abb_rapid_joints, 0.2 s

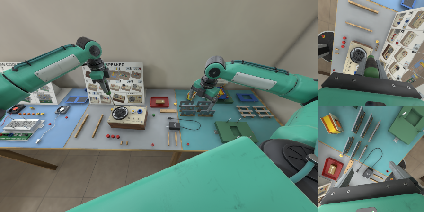R joints 76 79 -72 129 90 -94 -61, 425 -373 185, 0 0 -100, -94 -34 0, 110. L joints 92 22 -84 81 88 -99 134, 664 89 232, 1 5 -100, 97 -24 0, 29. Torso joints 626. Base. Head -20 49. Camera 129 -29 612, 62 -23 -75, -34 -94 0
T_ROB_R: MoveAbsJ [75.8,79.0,-72.5,128.7,89.9,-94.1,-60.6], vmax, fine, tool0;
T_ROB_R: g_MoveTo 110.0;
T_ROB_L: MoveAbsJ [91.8,22.3,-84.0,80.5,88.4,-98.5,134.2], vmax, fine, tool0;
T_ROB_L: g_MoveTo 28.8;
Set_torso [625.6];
Set_base [0.0,0.0,0.0];
Set_head [-20.1,48.7];

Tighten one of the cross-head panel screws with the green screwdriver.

T_ROB_L: MoveAbsJ [91.6,22.3,-83.8,80.6,88.6,-98.4,134.3], vmax, fine, tool0;
T_ROB_L: g_MoveTo 0.0;
Set_base [0.1,0.0,0.0];
Set_head [-20.2,48.7];
